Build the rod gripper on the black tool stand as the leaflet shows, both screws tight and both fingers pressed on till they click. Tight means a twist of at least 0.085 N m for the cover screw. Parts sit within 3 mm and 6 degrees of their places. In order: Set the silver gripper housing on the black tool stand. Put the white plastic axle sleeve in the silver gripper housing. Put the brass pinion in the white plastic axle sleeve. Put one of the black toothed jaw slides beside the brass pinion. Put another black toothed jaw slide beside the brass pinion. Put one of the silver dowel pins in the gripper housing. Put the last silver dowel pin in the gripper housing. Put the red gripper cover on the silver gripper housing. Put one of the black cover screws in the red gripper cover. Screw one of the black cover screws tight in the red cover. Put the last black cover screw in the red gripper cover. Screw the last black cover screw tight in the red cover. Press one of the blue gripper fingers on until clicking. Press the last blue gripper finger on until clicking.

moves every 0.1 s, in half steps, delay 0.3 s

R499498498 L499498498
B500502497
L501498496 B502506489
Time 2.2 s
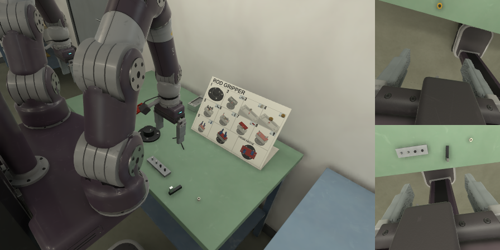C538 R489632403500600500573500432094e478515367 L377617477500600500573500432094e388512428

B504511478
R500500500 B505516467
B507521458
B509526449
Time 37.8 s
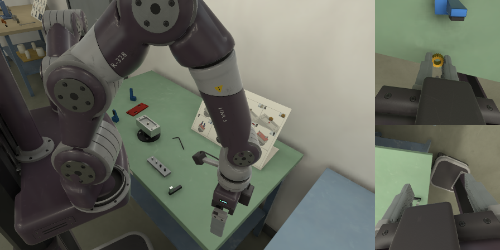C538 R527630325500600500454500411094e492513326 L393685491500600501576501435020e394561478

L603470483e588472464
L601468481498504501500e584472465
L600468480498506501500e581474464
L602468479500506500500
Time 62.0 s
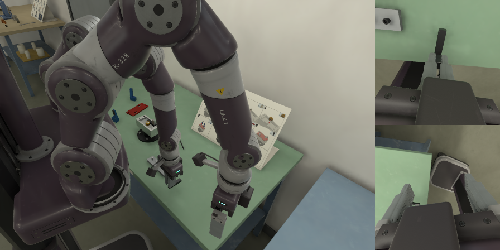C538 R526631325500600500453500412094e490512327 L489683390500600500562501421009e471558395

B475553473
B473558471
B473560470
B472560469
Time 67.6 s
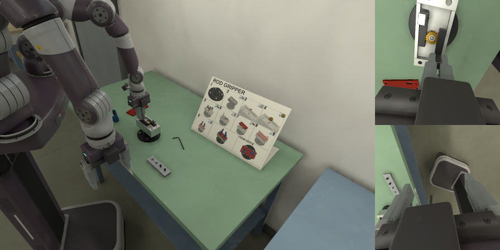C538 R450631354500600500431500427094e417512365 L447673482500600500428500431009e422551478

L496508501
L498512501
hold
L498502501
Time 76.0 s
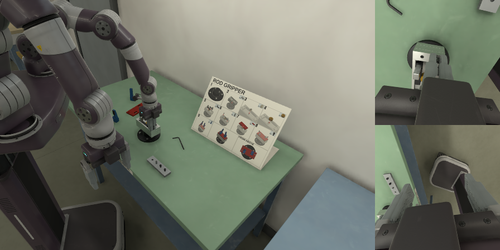C538 R450631354500600500431500427094e417512365 L463676466500600500428500430007e428559467

L498502501500500500510
L498502501500500500509
hold
hold
L498496501
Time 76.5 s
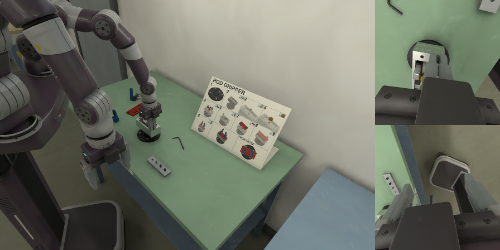C538 R450631354500600500431500427094e417512365 L463676466501600500428501430009e428559467

L496486501
L498474499500500500505
L502460485
L506456467
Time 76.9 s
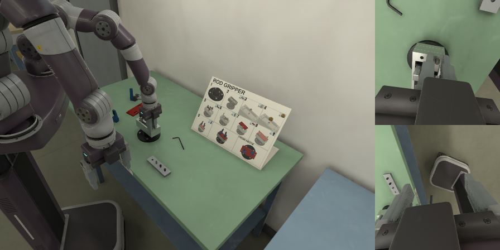C538 R450631354500600500431500427094e417512365 L463677466501600500428501430016e428559467

L511478439
L515508415
L518524406
L518526406498502501500
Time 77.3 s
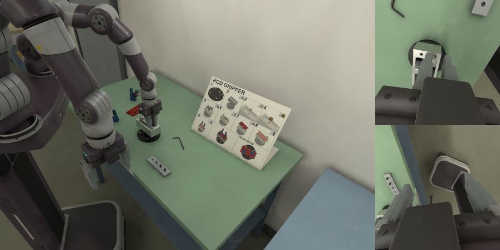C538 R450631354500600500431500427094e417512365 L464669463501600500428501430021e427553464

L517526409
L516530411
L512542429
L508552452
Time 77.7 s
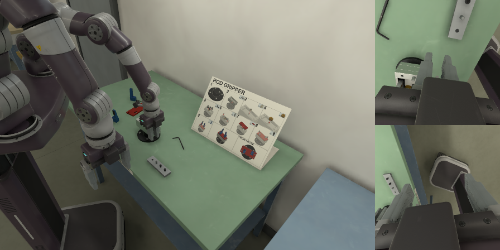C538 R450631354500600500431500427094e417512365 L468673443500600501428501431021e428560452

L504544476
L500530494
L498514501
hold
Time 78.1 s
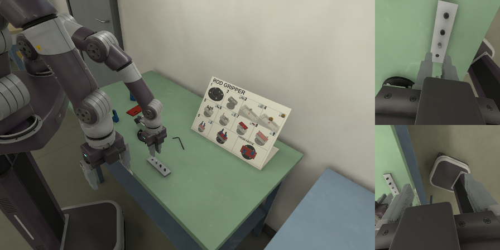C538 R450631354500600500431500427094e417512365 L471682428500600501428500431021e429572442

L496500501
hold
hold
hold
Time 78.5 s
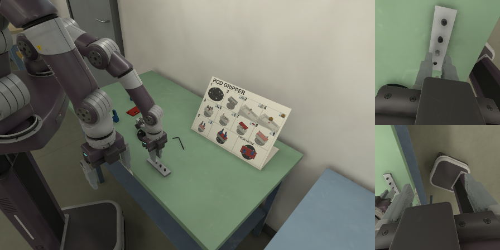C538 R450631354500600500431500427094e417512365 L472686427500600500428500431021e429576442

L499504502
L499512502
L499518502
L498522501
L498520501500500500500
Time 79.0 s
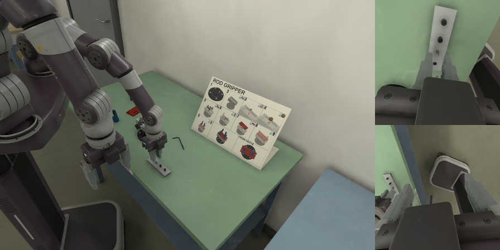C538 R450631354500600500431500427094e417512365 L472687427500600500428500431021e429576442

L496512501
L499504502
hold
hold
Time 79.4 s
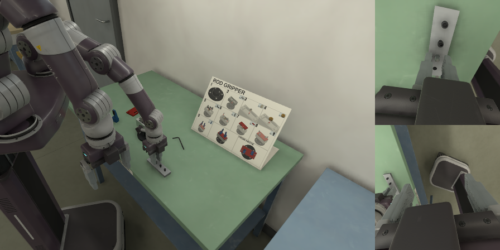C538 R450631354500600500431500427094e417512365 L472691427500600500428500431021e430581442

L498498501500500500480
hold
hold
hold
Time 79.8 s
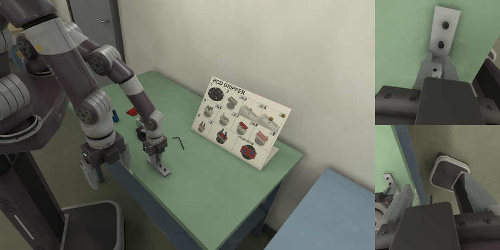C538 R450631354500600500431500427094e417512365 L472692427500600500428500431021e430582442

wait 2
L496486501
L496470501
L498446501
L499424502
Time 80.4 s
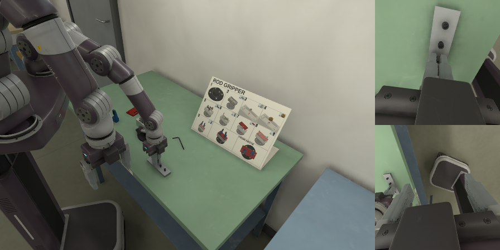C538 R450631354500600500431500427094e417512365 L472692427500600500428500431007e430582442

L501406502
L497400505501498502500
L490408525501492502500
L482426550501484502500
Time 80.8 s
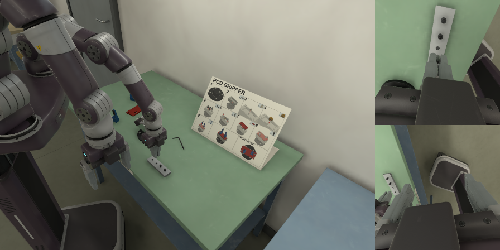C538 R450631354500600500431500427094e417512365 L472679427501600500428500431007e429571442

L475456577501474502500
L467484596501468502500
L465496600500466500500
L465498602502464499500
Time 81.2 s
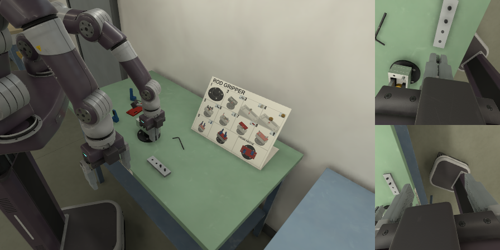C538 R450631354500600500431500427094e417512365 L469661434501600500434500425007e425554446

L463498603502464501500
L463498603502466501500
L465500602502466499500
L465500602500464500500
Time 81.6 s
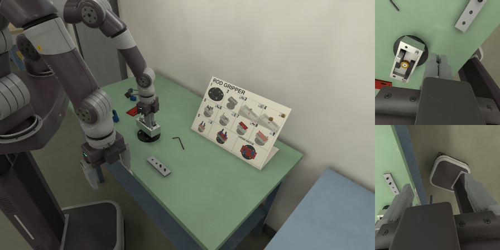C538 R450631354500600500431500427094e417512365 L462661455500600499455500410007e423547459

L465500602501464502500
L466504598502466501500
L471528578502474501500
L481550553502482499500
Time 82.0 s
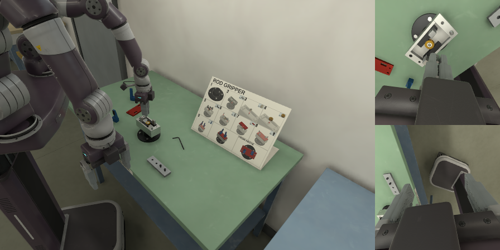C538 R450631354500600500431500427094e417512365 L454661477500600499480499402007e421543473

L491548527
L496532509
L496516501
hold
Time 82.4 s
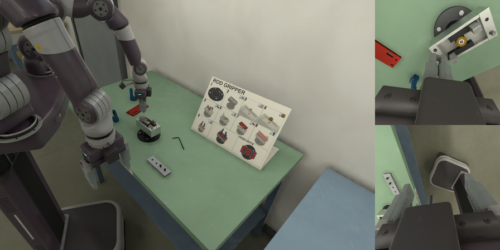C538 R450631354500600500431500427094e417512365 L449668492500600499497499400007e421547484

hold
hold
L496502501
L496504501
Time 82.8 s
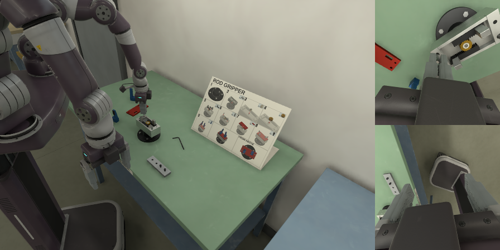C538 R450631354500600500431500427094e417512365 L449671492500600500497500400007e422551485

L496506501
L498508501
L498510501
L498510501
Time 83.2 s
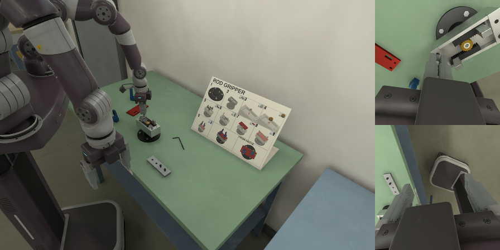C538 R450631354500600500431500427094e417512365 L449672492500600500497500400007e422551485

L498512501
L498512501
L498508501
L498504501
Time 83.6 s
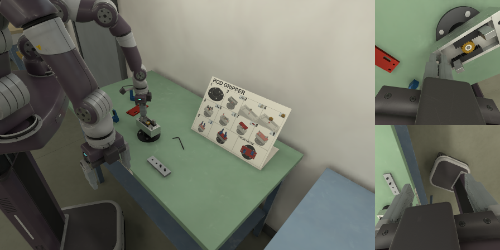C538 R450631354500600500431500427094e417512365 L449675492500600500497500400007e423553485

L498502501
hold
hold
L498500501500498500510
L498500501500498500509
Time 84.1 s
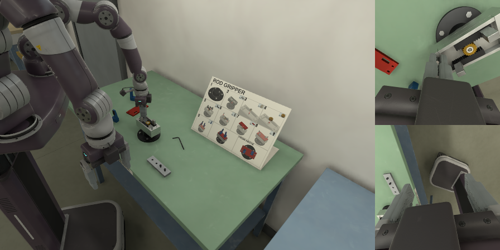C538 R450631354500600500431500427094e417512365 L449677492500600500497500400007e423555485

L498500501500500500500
hold
L498492501
L498482501
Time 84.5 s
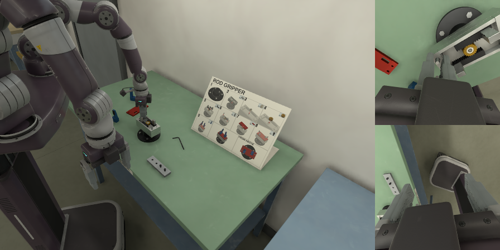C538 R450631354500600500431500427094e417512365 L449677492500600500498500400016e423555485

L494468508500494500540
L489454522500486500540
L482466542500472500540
L474498565500458500528
